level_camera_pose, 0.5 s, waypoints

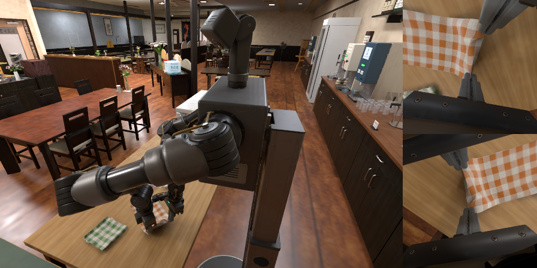R -139 777 661, -18 98 -5, -53 -6 85, 2. L -229 782 610, 1 100 7, 53 6 -85, 3. Base. Camera 841, 0 45 89, 100 0 0
R465694415482598495447494585002 L443696403501600507553506415003 B500500500

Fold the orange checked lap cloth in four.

R460684425482598496447494585000 L437686412501600508553506415006
